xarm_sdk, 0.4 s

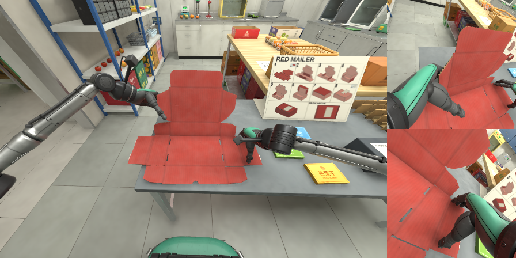R 490 -200 14, 4 -1 -100, 100 3 4, 96, tips 14 -14 121, 21 106 124, 4 106 125, -12 107 122, -28 103 103. L 568 118 143, -22 -72 -66, -96 3 28, 96, tips 15 12 123, 21 -104 125, 4 -107 125, -12 -107 122, -29 -104 102. Base. Head 2 36. Camera 164 4 462, 69 2 -72, 3 -100 0
right.set_servo_cartesian([490.3, -199.5, 14.5, 177.7, 0.6, 91.7])
right.set_gripper_position(850)
right.move_thumb(14.1, -14.3, 121.4)
right.move_index(21.3, 106.0, 124.1)
right.move_middle(3.7, 106.2, 125.2)
right.move_ring(-12.4, 106.8, 122.0)
right.move_little(-27.6, 103.1, 102.9)
left.set_servo_cartesian([567.8, 118.4, 142.5, 156.8, -44.4, -75.4])
left.set_gripper_position(850)
left.move_thumb(14.8, 12.1, 123.0)
left.move_index(20.7, -103.9, 124.7)
left.move_middle(4.0, -106.5, 125.5)
left.move_ring(-12.5, -106.6, 121.8)
left.move_little(-28.5, -104.1, 101.7)
base.move(0.0, 0.0, 0.0)
head.move(1.6, 35.8)

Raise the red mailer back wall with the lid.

right.set_servo_cartesian([488.7, -200.5, -3.0, 177.8, 0.5, 91.4])
right.set_gripper_position(796)
right.move_thumb(19.7, -8.0, 122.3)
right.move_index(21.0, 106.9, 123.8)
right.move_middle(4.1, 105.8, 126.8)
right.move_ring(-12.4, 107.0, 121.9)
right.move_little(-27.9, 103.8, 102.0)
left.set_servo_cartesian([535.9, 123.1, 140.5, 168.6, -43.2, -97.9])
left.move_thumb(14.8, 11.9, 123.4)
left.move_index(21.1, -106.5, 124.3)
left.move_middle(4.1, -106.8, 125.1)
left.move_ring(-12.5, -106.8, 121.7)
base.move(0.0, -0.1, 0.0)
